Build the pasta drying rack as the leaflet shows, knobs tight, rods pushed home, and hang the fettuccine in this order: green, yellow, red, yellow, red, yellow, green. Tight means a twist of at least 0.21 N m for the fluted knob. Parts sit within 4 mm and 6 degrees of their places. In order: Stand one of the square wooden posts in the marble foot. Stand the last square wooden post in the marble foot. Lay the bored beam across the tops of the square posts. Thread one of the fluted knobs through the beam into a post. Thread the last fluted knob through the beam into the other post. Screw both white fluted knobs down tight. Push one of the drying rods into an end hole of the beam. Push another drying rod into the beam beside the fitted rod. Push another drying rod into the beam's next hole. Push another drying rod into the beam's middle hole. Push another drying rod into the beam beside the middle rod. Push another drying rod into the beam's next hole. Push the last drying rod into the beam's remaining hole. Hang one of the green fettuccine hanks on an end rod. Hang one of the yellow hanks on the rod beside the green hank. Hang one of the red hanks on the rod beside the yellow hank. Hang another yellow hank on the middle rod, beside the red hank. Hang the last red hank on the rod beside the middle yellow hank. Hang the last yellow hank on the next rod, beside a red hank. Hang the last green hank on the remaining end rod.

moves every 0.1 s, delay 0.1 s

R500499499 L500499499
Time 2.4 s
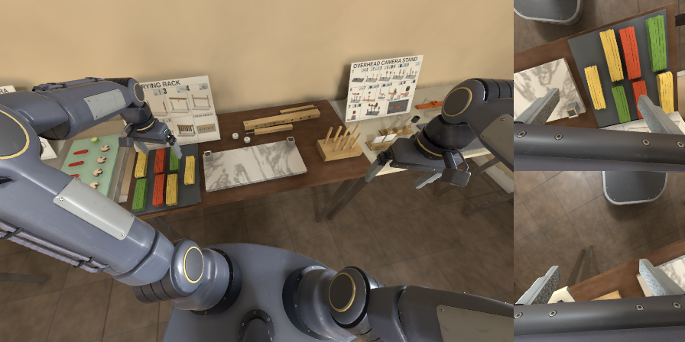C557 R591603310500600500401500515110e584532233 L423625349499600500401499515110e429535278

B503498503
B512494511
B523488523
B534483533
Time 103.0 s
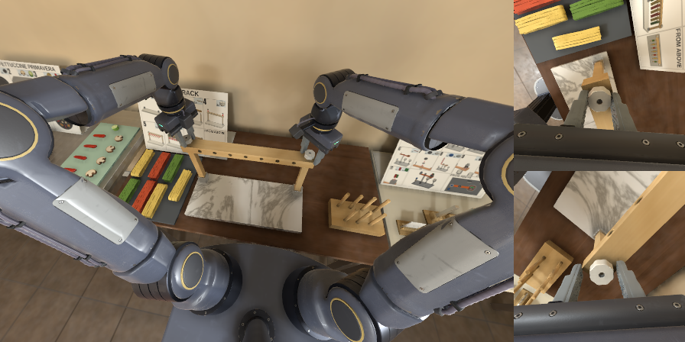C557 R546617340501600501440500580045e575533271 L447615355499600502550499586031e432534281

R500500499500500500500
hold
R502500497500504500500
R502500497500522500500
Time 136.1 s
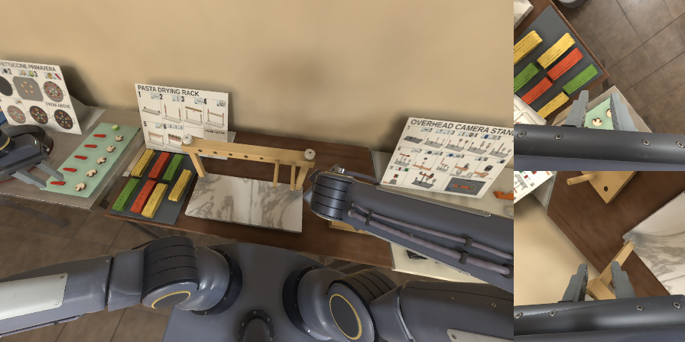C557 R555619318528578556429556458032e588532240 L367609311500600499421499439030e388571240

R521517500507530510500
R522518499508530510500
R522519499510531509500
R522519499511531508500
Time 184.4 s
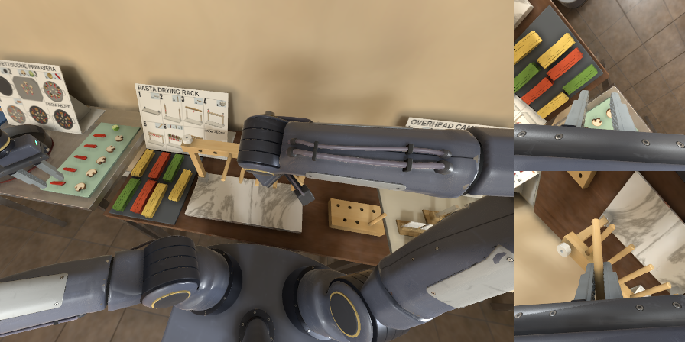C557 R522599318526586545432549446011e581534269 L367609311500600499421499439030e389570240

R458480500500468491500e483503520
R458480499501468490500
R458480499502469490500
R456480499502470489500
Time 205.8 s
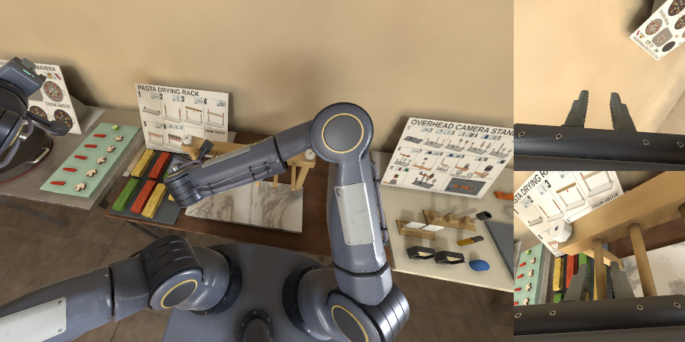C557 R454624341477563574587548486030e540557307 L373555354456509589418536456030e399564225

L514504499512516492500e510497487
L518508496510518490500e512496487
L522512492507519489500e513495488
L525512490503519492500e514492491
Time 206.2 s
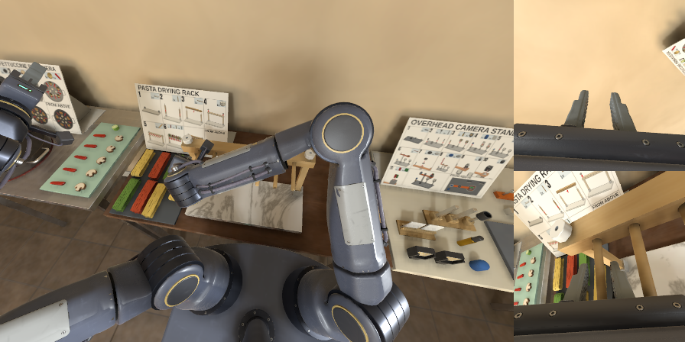C557 R454624341477563574587548486030e540557307 L379558354479498598416552484030e403563220

L528507491499520501500e516486496
L530501495494520515500e518478505
L530503497489520525500e521472512
L526513497483519527500e521472517
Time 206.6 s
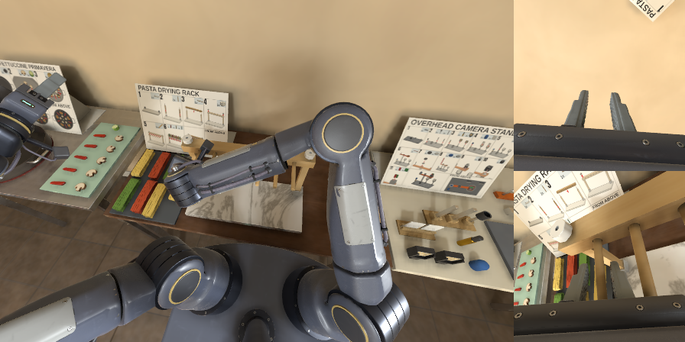C557 R454624341477563574587548486030e540558307 L390561351508503600410544506030e410557218

L520525493478518526500e519474520
L512533487474516524500e517476521
L503537480471513521500e516479522
L495538474469510517500e515482522
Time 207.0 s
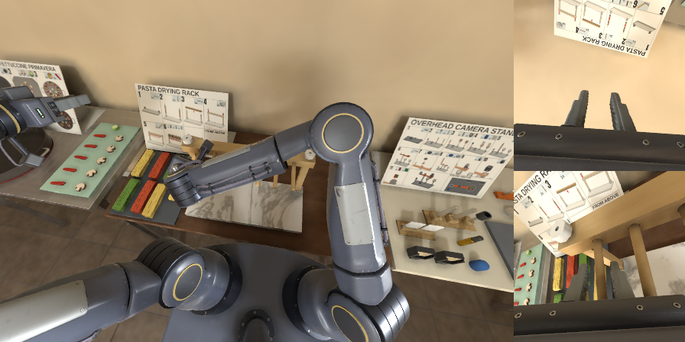C557 R454624341477563574587548486030e540558307 L397573347525543587403514521030e419546226

L490535469469507515500e513484522
L485531464469504514500e512485522
L482524463470501511500e510488521
L481518463471499510500e508490522
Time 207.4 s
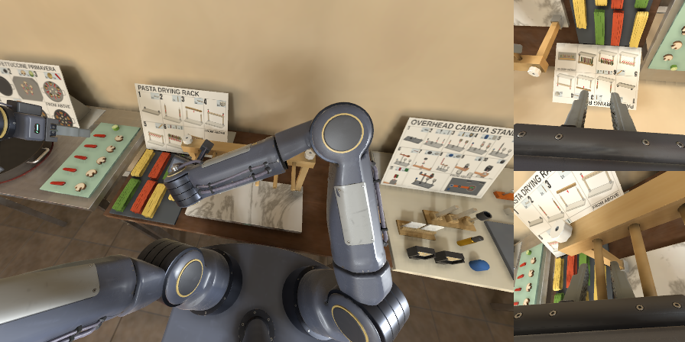C557 R454624341477563574587548486030e540557307 L391587333518581556403504525030e425539234

L482512463474498509500
L484507465476497507500
L486503470480497506500
L488500474482497505500
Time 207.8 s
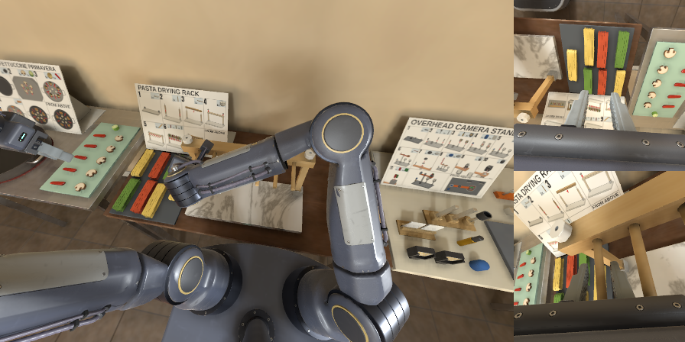C557 R454624341477563574587548486030e540557307 L383592318506597521402502520030e428535242

L491498477486497504500
L493497482489497504500
L496498487492498503500
L499498494496499501500
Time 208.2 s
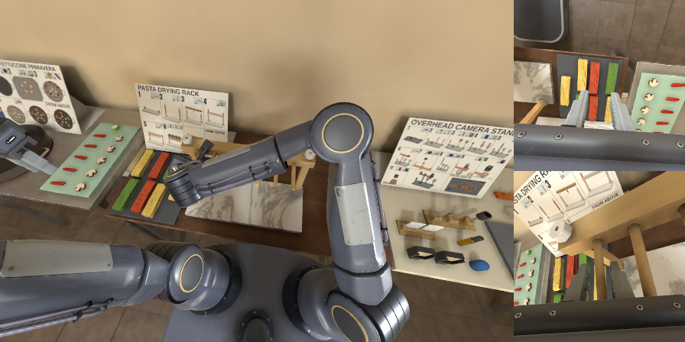C557 R454624341477563574587548486030e540557307 L379591309500600502401499515030e429534247

hold
hold
R502498498
R503493492
R505487484
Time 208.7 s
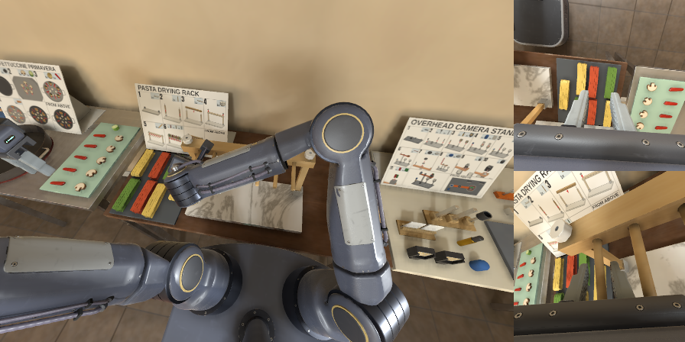C557 R454624340477563574587548486030e540557306 L379591308499600500401499514030e429534248

R507481477
R510476474499501501500 L500501499500500500522
R517473473496505504500 L499508501
R523469475494508507500e525483487 L497517506
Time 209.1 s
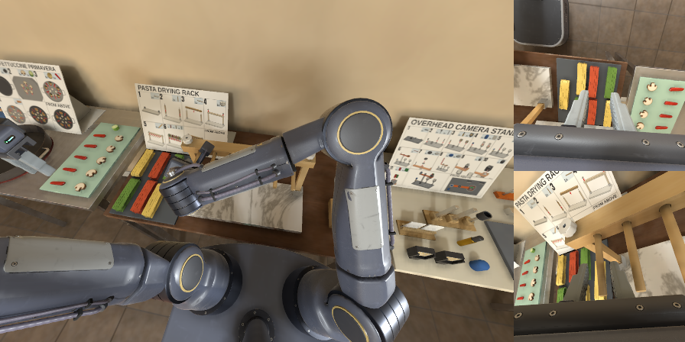C557 R456618334477563574587548486030e543552302 L379591308499600500401500515030e429534248

R533468482492510510500e536484487 L493528514
R541467490491512512500e546483484 L490537522
R546468499490515512500e550486481 L489542524500501501500
R547470504488516513500e550490479 L489544523
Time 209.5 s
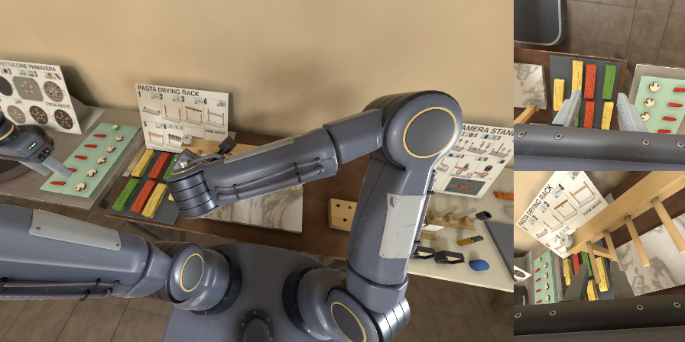C557 R470603324478568570575557468030e558544296 L375604314500600499401500514052e431532261

R548473507487518514500e550493476 L490548520
R550475510487520515500e546495474 L492551516
R550477512486522515500 L494552512501501500500
R550478513486524515500 L494552511
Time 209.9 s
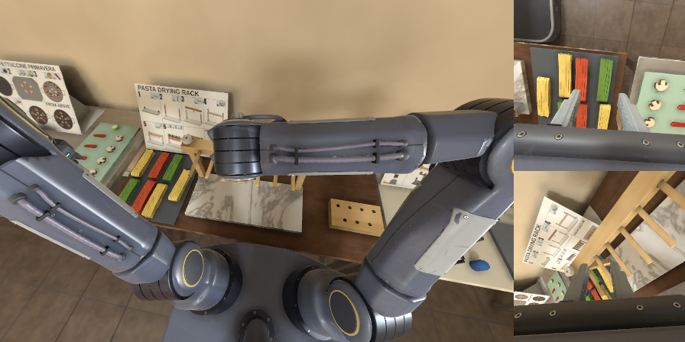C557 R490591327480576562551562440030e580540285 L371624323500600499401500515052e431536283

R550480513486525515500 L494552511
R551481512486526514500 L495552510501501501500
R553484509486527513500e520499473 L496550508
R552487506487527512500 L497545506
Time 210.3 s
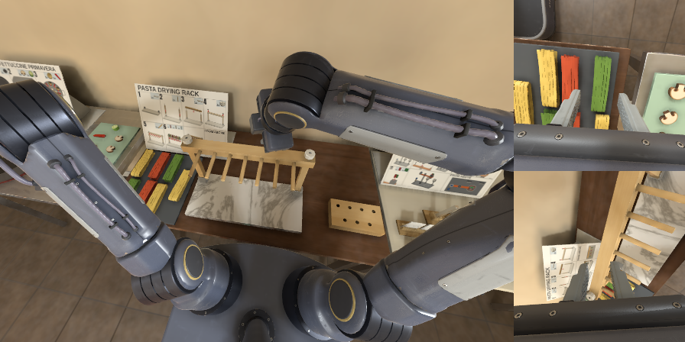C557 R511583333483584551512553416030e593539272 L368647328500600499401500517052e426545299

R552491503487527511500 L499533504
R553493501487528510500 L500520501
R554497498488528509500 L501508499
R554501495488528508500e499496473 L501502499
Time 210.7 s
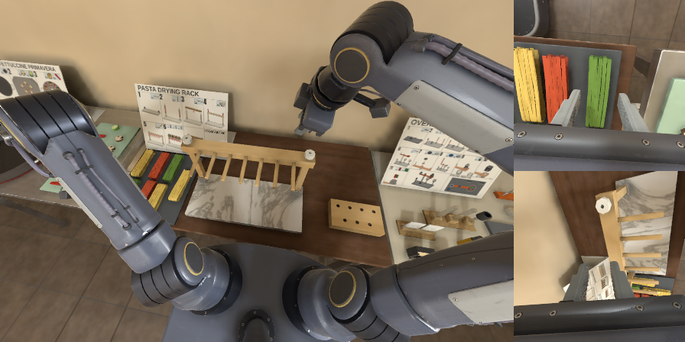C557 R534578335487591540468534412030e597538259 L367663330499600499401499517052e421553306

R555504491488529507500e494495473
R554508489488529506500
R553512486489529505500
R554515484489529504500
